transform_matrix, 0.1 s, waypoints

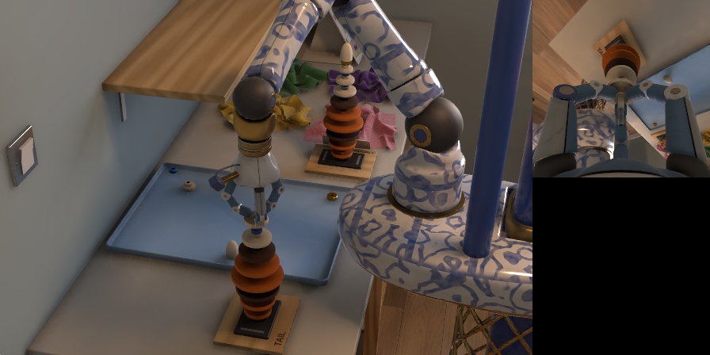R 343 258 262, 0 0 -100, 50 -87 0, 16, tips 0 -16 132, 13 8 131, -15 7 132. Base. Camera -99 1492 1184, 27 -80 -54, -95 -32 -1
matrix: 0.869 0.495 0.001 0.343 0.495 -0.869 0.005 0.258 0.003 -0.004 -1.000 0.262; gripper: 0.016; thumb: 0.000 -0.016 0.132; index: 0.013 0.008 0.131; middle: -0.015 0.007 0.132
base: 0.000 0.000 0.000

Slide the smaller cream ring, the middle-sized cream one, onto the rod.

matrix: 0.870 0.493 0.002 0.343 0.493 -0.870 0.004 0.258 0.003 -0.002 -1.000 0.258; gripper: 0.002; thumb: 0.000 -0.011 0.129; index: 0.004 0.003 0.125; middle: -0.004 0.002 0.125
